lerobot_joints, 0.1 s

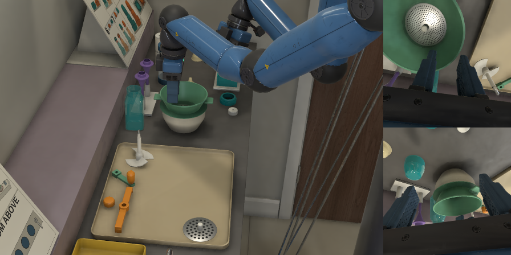R joints 48 -9 122 28 -111 -80, 344 -360 145, 32 30 -90, -69 73 1, 94. L joints -47 39 58 0 -97 47, 469 -208 136, 0 0 -100, 0 100 0, 34. Torso joints 806. Base. Camera 350 1219 1034, 4 -82 -58, -100 -6 3
{"right_j1.pos": 47.7, "right_j2.pos": -9.0, "right_j3.pos": 122.0, "right_j4.pos": 28.1, "right_j5.pos": -111.3, "right_j6.pos": -80.1, "right_grip.pos": 100, "left_j1.pos": -47.4, "left_j2.pos": 38.5, "left_j3.pos": 58.2, "left_j4.pos": 0.1, "left_j5.pos": -96.7, "left_j6.pos": 47.4, "left_grip.pos": 36, "t1.pos": 805.6, "forward.pos": 0.0, "left.pos": 0.0, "turn_left.pos": 0.0}

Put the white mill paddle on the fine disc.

{"right_j1.pos": 47.7, "right_j2.pos": -9.0, "right_j3.pos": 122.0, "right_j4.pos": 28.1, "right_j5.pos": -111.2, "right_j6.pos": -80.1, "right_grip.pos": 100, "left_j1.pos": -44.4, "left_j2.pos": 36.4, "left_j3.pos": 62.4, "left_j4.pos": -0.4, "left_j5.pos": -98.6, "left_j6.pos": 44.3, "left_grip.pos": 36, "t1.pos": 805.6, "forward.pos": 0.0, "left.pos": -0.2, "turn_left.pos": 0.0}
